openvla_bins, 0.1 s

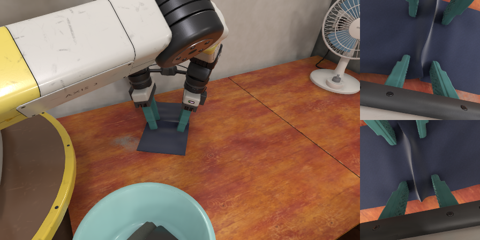R 6 9 838, -25 74 62, 9 -62 78, 45. L -87 3 841, 20 78 59, -9 62 -78, 40. Camera 547, 3 -78 -62

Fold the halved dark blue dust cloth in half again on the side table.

128 128 128 130 128 129 80 127 128 128 128 129 127 69
